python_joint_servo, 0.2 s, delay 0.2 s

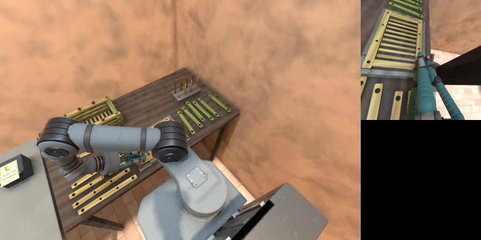R joints -2 -56 70 98 -47 77 93, 394 72 86, -6 -82 -58, -55 -46 70, 17. Torso joints 856. Base. Camera -1 125 861, 48 -35 -80, -59 -80 0
arm.servo_j([-0.034, -0.973, 1.230, 1.704, -0.818, 1.350, 1.621])
arm.gripper.move(0.017)
torso.move(0.856)
base.move(0.000, 0.000, 0.000)

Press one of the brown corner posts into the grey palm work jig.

arm.gripper.move(0.046)
